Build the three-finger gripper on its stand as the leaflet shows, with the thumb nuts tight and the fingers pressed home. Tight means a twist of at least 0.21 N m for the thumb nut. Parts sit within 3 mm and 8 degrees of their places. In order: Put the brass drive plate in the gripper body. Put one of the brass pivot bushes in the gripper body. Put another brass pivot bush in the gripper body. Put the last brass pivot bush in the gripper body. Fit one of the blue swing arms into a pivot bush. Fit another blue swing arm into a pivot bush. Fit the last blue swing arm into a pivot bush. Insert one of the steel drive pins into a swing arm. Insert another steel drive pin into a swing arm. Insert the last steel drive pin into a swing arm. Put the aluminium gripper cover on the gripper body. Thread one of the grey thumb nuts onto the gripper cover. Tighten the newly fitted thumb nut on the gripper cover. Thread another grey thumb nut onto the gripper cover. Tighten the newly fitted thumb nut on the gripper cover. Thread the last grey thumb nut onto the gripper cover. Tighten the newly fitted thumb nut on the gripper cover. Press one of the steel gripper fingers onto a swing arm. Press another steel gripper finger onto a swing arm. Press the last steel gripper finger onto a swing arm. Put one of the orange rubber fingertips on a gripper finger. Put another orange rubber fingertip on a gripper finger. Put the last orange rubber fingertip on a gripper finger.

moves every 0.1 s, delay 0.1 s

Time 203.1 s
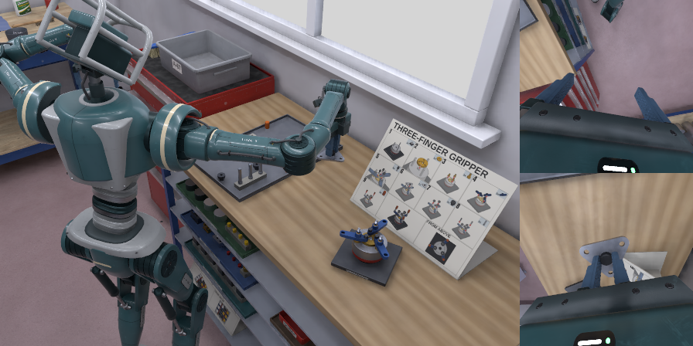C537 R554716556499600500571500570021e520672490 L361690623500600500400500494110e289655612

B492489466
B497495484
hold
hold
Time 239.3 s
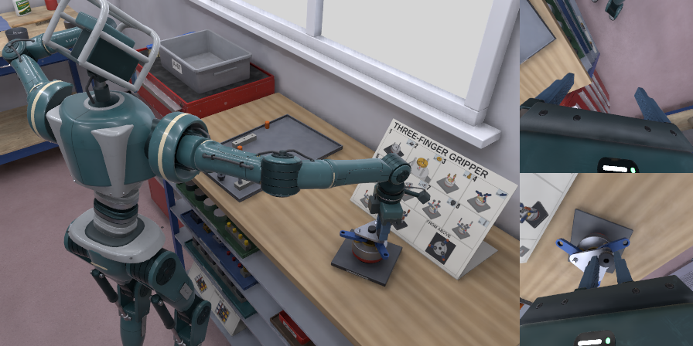C537 R576726479502600500495500400027e506657454 L375690620500600500400500505110e302655617

R500500500500538500500
R500500500500539500500
R500500500500539500500
R500500500500539500500
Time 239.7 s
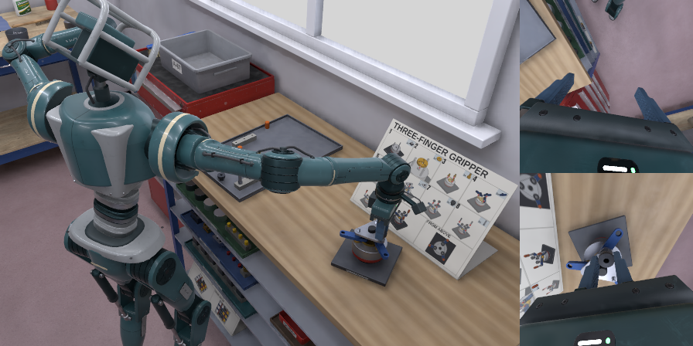C537 R576726479502600499446500416027e506655455 L375690620500600500400500505110e302655617

R500500500500539500500
R500500500500539500500
R500500500500539500500
R500500500500539500500
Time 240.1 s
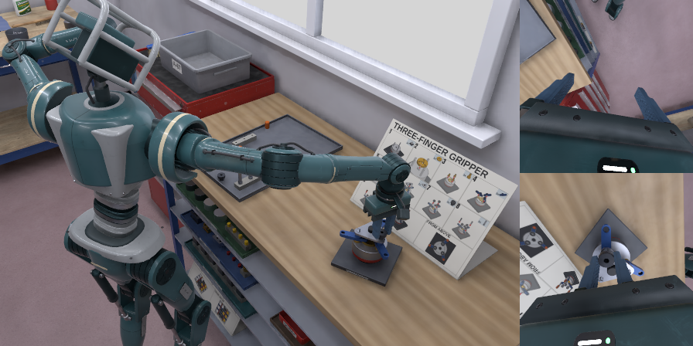C537 R576726479501600498405500468027e507653456 L375690620500600500400500505110e302655617

R500500500500538500500
R500500500500539500500
R500500500500539500500
R500500500501530500500
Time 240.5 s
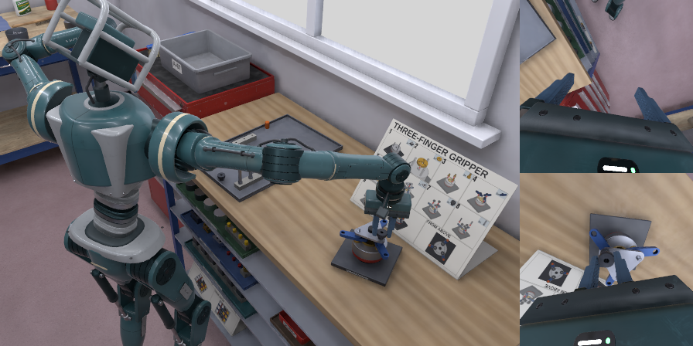C537 R576726479500600498404500527027e507651457 L375690620500600500400500505110e302655617

R500500500501514500500
hold
hold
R500500500500500500515
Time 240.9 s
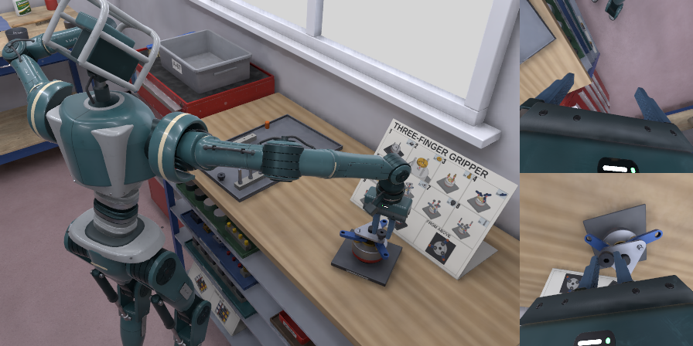C537 R576726479500600499415500552027e507650458 L375690620500600500400500505110e302655617

hold
hold
hold
hold
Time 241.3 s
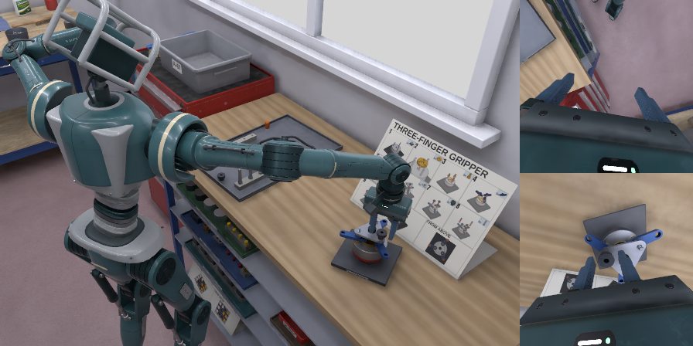C537 R576726479500600499415500552042e507650458 L375690620500600500400500505110e302655617

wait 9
R500500500500493500500
R500500500500481500500
R500500500500473500500
R500500500500470500500
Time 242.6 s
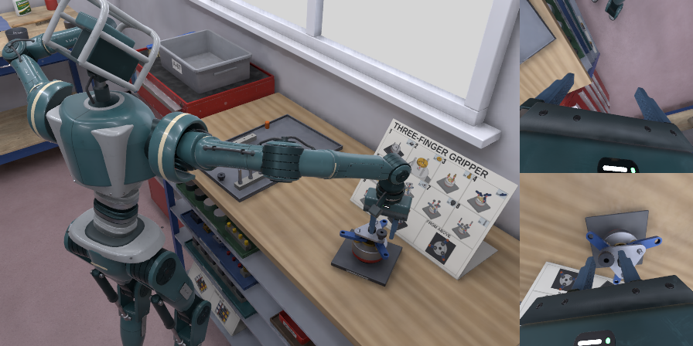C537 R576726479500600499406500535042e507651458 L375690620500600500400500505110e302655617

R500500500500469500500
R500500499500470500500
R500501499500470500500
R499501500500470500500
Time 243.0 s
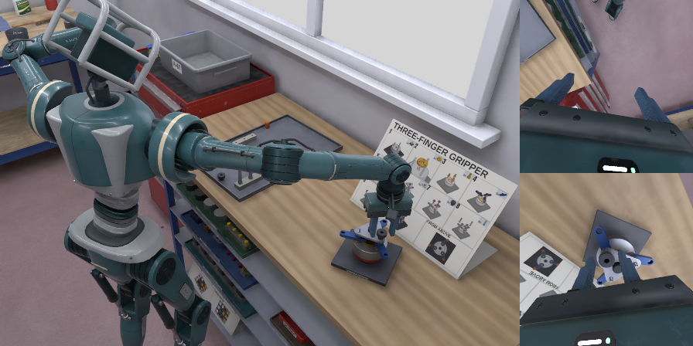C537 R576726478500600499400500494042e507652457 L375690620500600500400500505110e302655617

R500500501500470500500
R500499500500470500500
R500500500500470500500
R500500500500470499500
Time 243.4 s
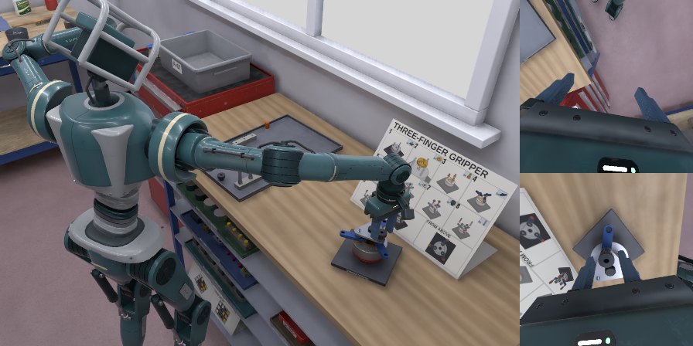C537 R576726479500600499413500450042e507653457 L375690620500600500400500505110e302655617

R500500500500470499500
R500500500500470500500
R500500500500470500500
R500500500500470500500
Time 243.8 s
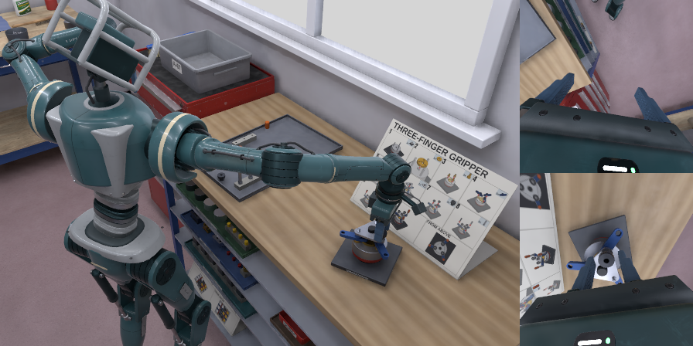C537 R576726479501600500450501413042e507653456 L375690620500600500400500505110e302655617

R500500500500470500500
R500500500500470500500
R500500500500470500500
R500500500500470500500
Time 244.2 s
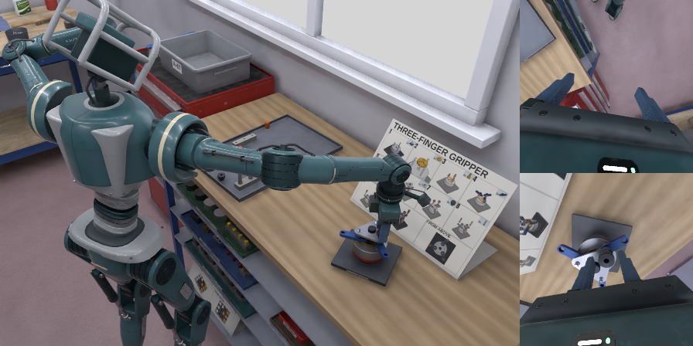C537 R576726479501600500494501400042e507654456 L375690620500600500400500505110e302655617

R500500500500470500500
R500500500500471500500
R500500500500470499500
R500500500500470499500
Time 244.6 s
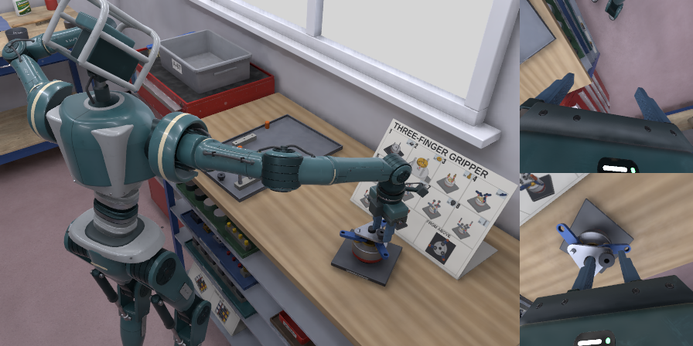C537 R576726479501600501539501408042e507655455 L375690620500600500400500505110e302655617

R500500500500470500500
R500500500500470500500
R500500499500470500500
R500500500500477500500
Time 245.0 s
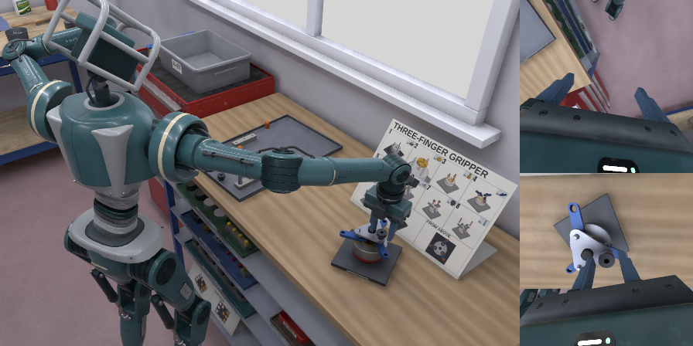C537 R576726479501600502577500436042e507655455 L375690620500600500400500505110e302655617

R500500500500490500500
hold
R500500500500500500500
hold
R500500501
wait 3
R500500500500500500496
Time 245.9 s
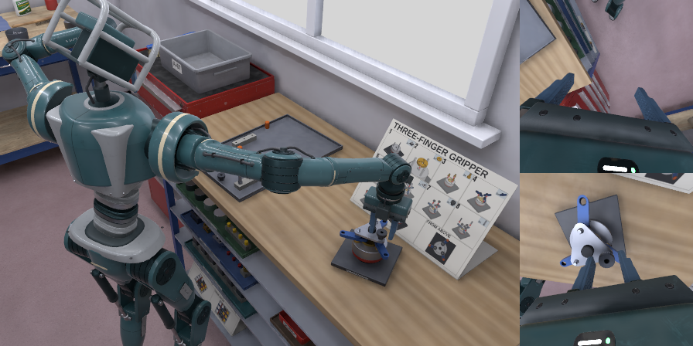C537 R576726479501600502585500448042e507656455 L375690620500600500400500505110e302655617

hold
R500500500500500500496
hold
R500500500500500500496
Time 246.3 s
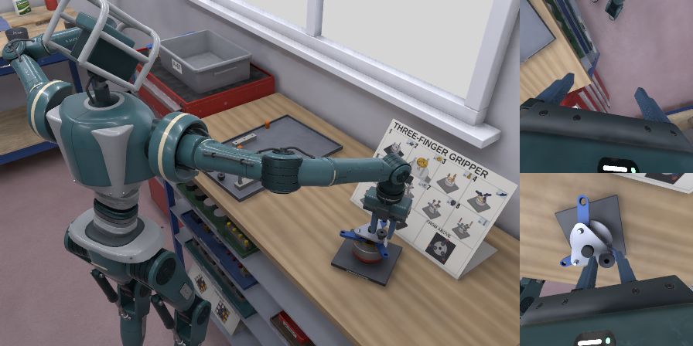C537 R576726479501600502585500448034e507656455 L375690620500600500400500505110e302655617

hold
R500500500500500500496
hold
R500500500500500500496
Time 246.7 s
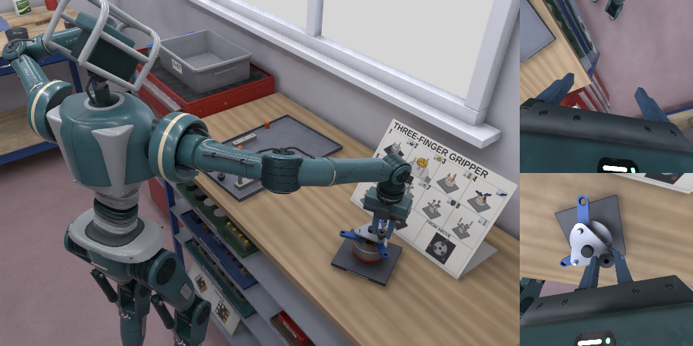C537 R576726479501600502585500448027e507656455 L375690620500600500400500505110e302655617

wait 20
R500500500500509500500
R500500500500525500500
R500500500500535500500
R500500500500538500500
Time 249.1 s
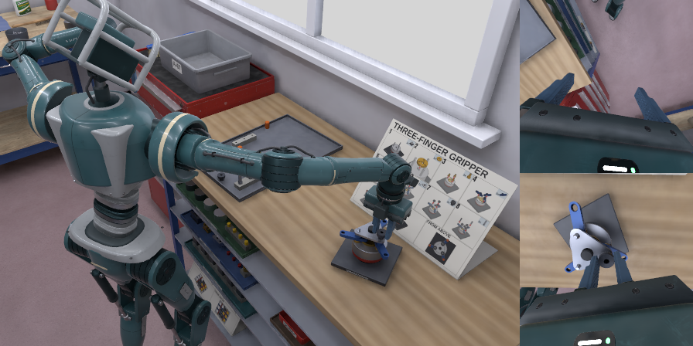C537 R576726479501600501570500428027e507655455 L375690620500600500400500505110e302655617

R500500500500539501500
R500500500500539501500
R500500500500539500500
R500500500500539500500
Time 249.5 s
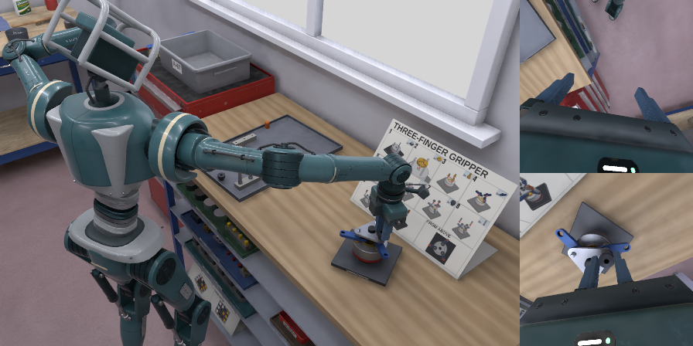C537 R576726479501600500517500402027e507654456 L375690620500600500400500505110e302655617

R500500500500538500500
R500500500500538500500
R500500500500539500500
R500500500500539500500
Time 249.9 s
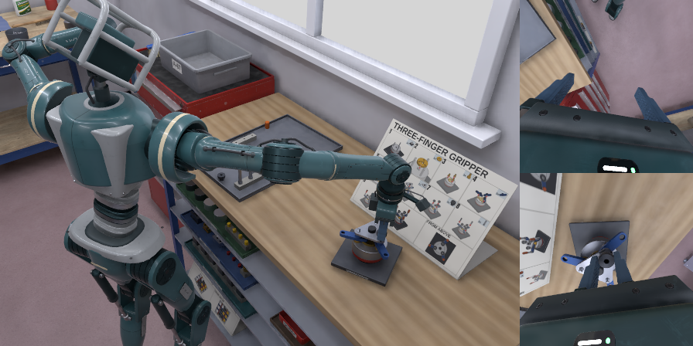C537 R576726479501600500459500409027e507651457 L375690620500600500400500505110e302655617

R500500500500539500500
R500500500500539500500
R500500500500539500500
R500500500500539500500
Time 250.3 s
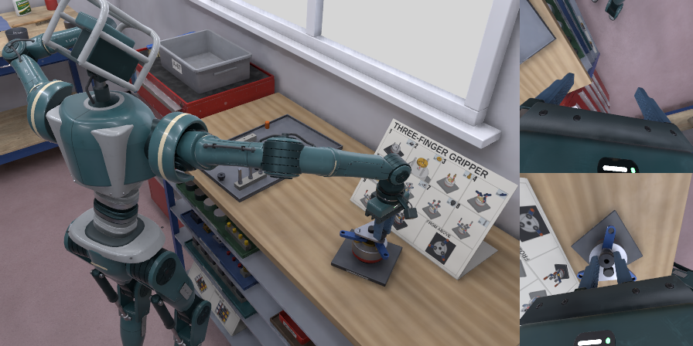C537 R576726478501600499415500448027e507649459 L375690620500600500400500505110e302655617

R500500500500539500500
R500500500500538500500
R500500500500538500500
R500500500501539500500
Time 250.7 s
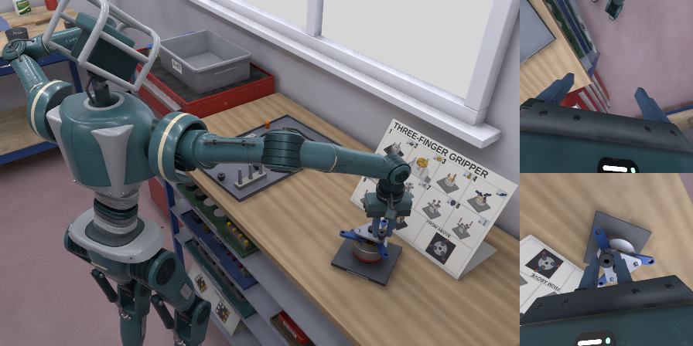C537 R576726478500600499400500505027e508647461 L375690620500600500400500505110e302655617

R500500500500539500500
R500500500500530500500
R500500500500514500500
hold
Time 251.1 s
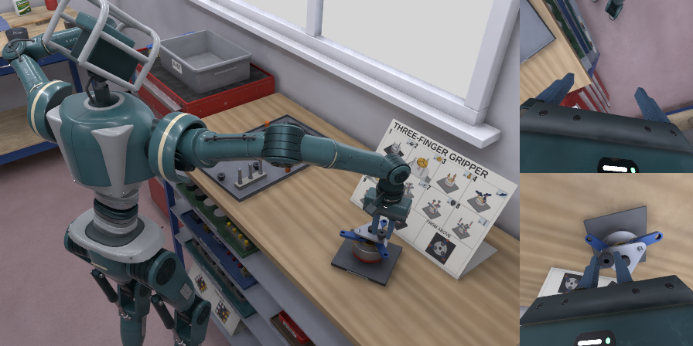C537 R576726478500600499414500551027e508644463 L375690620500600500400500505110e302655617

hold
R500500500500500500515
hold
hold
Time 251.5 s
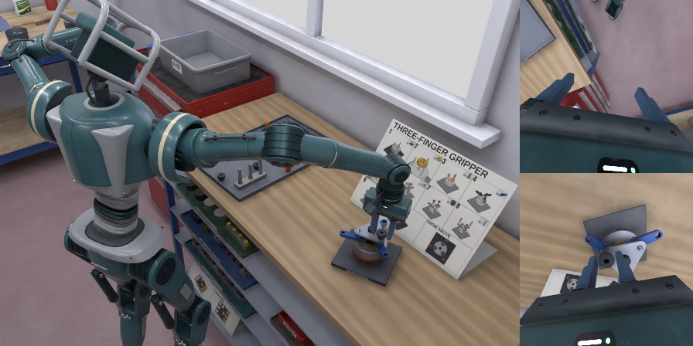C537 R576726478500600499415500552037e508644463 L375690620500600500400500505110e302655617

hold
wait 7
R500500500500493500500
R500500500500481500500
R500500500500472500500
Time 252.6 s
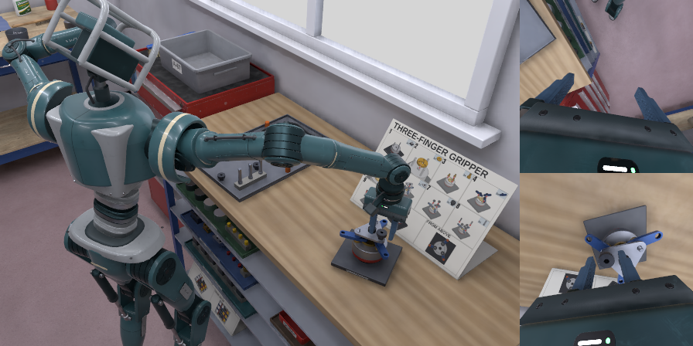C537 R576726478500600499412500548042e508644463 L375690620500600500400500505110e302655617

R500500500500470500500
R500500500500470500500
R500500500500470500500
R500500500500470500500
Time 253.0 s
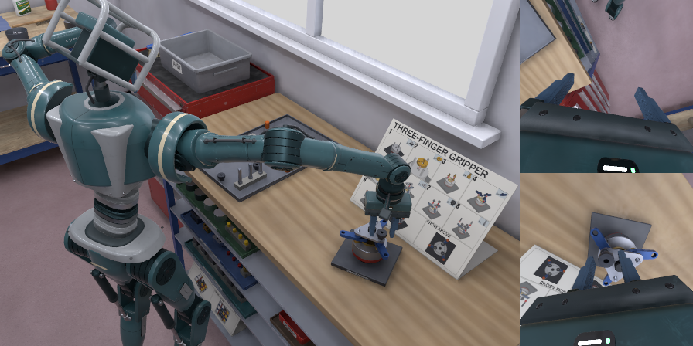C537 R576726478500600499400500506042e508646461 L375690620500600500400500505110e302655617

R500500500500470500500
R501500500500470499500
R500500500500470499500
R500500501500470500500
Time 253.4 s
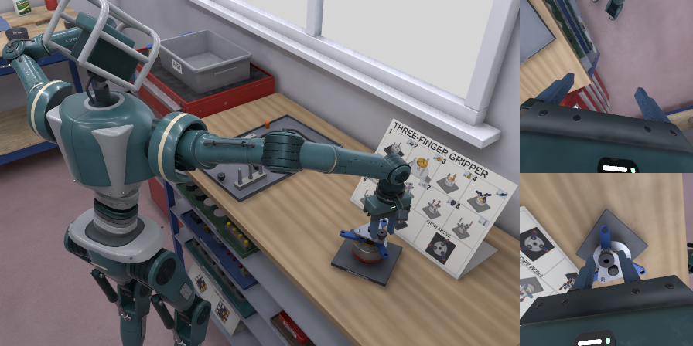C537 R576726478501600499408501460042e507647460 L375690620500600500400500505110e302655617

R500500500499470500500
R500500500500470500500
R500501500500470500500
R500501500500470500500
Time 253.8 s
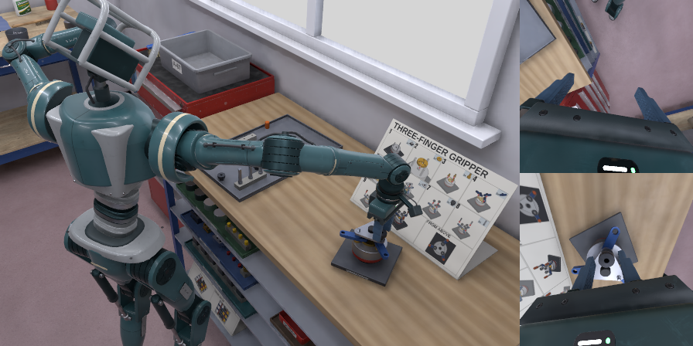C537 R576726479501600500436501423042e507648459 L375690620500600500400500505110e302655617

R500500500500470500500
R500499500500470500500
R500500500500471500500
R500500500500471500500
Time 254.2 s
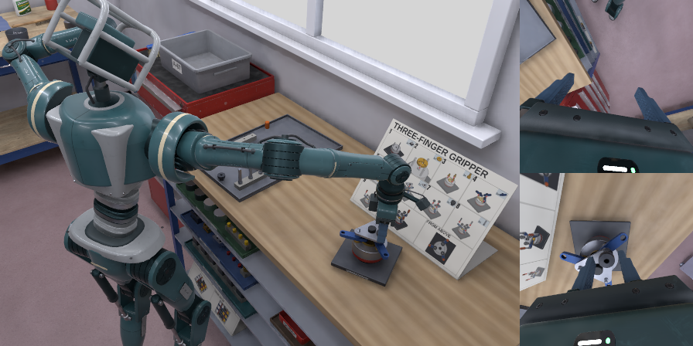C537 R576726479501600500477501403042e507650458 L375690620500600500400500505110e302655617

R500500500500470500500
R500500500500470500500
R500500499500470500500
R500500499500470500500
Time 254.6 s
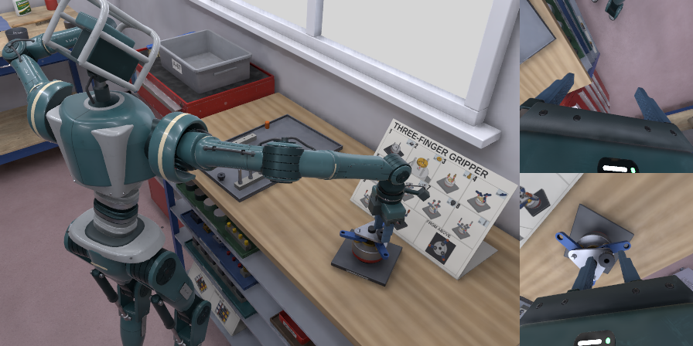C537 R576726479501600501523501403042e507651458 L375690620500600500400500505110e302655617

R500500500500470500500
R500500500500470500500
R500500500500470500500
R500500500500470499500
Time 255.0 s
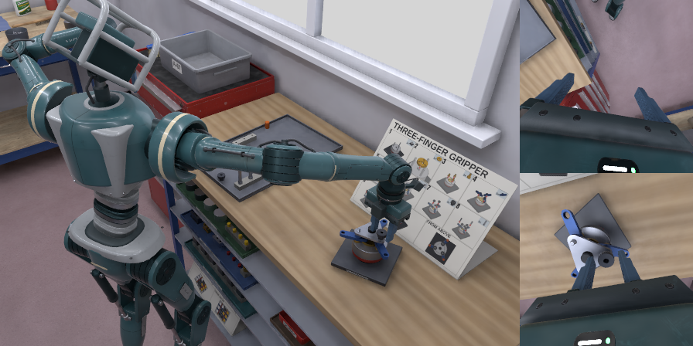C537 R576726479501600501564500423042e507652457 L375690620500600500400500505110e302655617

R500500500500477500500
R500500501500489500500
hold
hold
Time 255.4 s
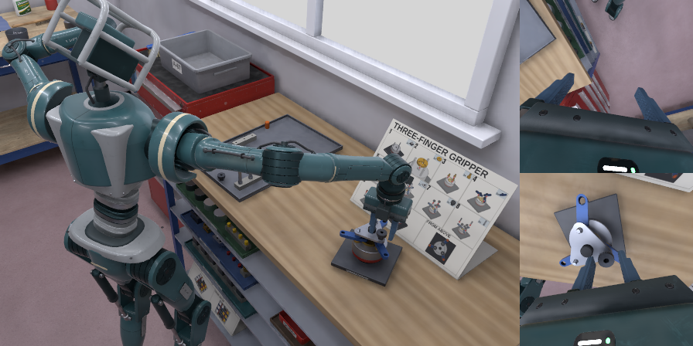C537 R576726479501600501586500448042e507653457 L375690620500600500400500505110e302655617

hold
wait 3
R500500500500500500496
hold
R500500500500500500496
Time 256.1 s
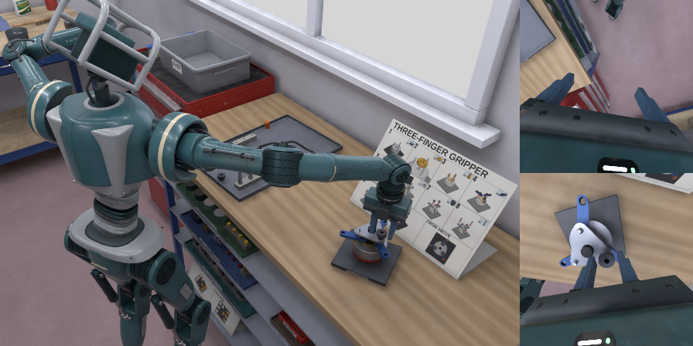C537 R576726479501600501585500448038e507653457 L375690620500600500400500505110e302655617

hold
R500500500500500500496
hold
R500500500500500500496
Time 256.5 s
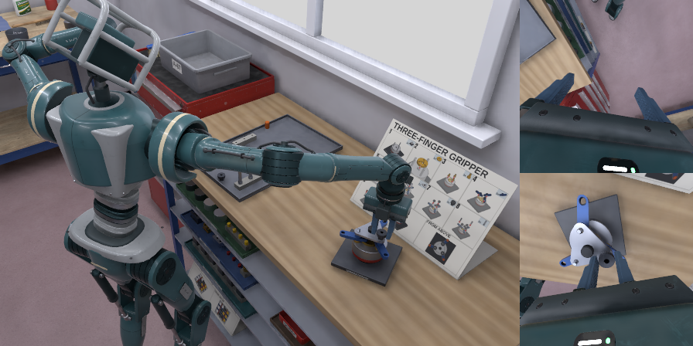C537 R576726479501600501585500448030e507653457 L375690620500600500400500505110e302655617

hold
R500500500500500500496
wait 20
R500500500500508500500
R500500500500523500500
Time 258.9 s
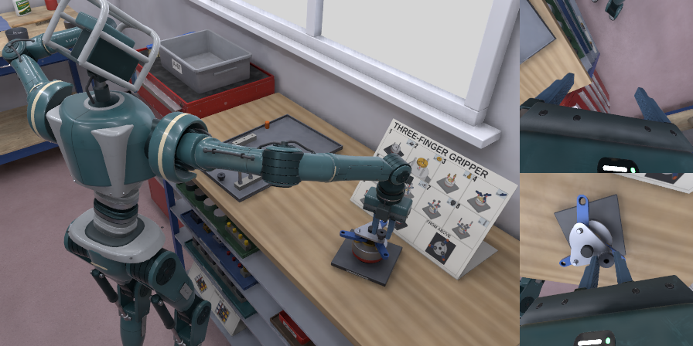C537 R576726479501600501585500447027e507653457 L375690620500600500400500505110e302655617

R500500500500534500500
R500500500500536500500
R500500500500536500500
R500500500500536500500
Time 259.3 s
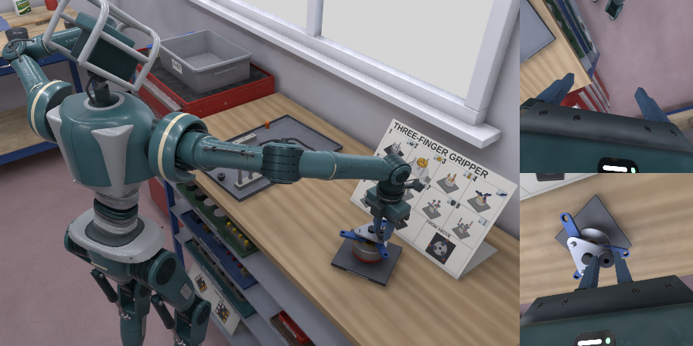C537 R576726479501600501549500413027e507651457 L375690620500600500400500505110e302655617

R500500500500536500500
R500500500500536500500
R500500500500536500500
R500500500500536500500
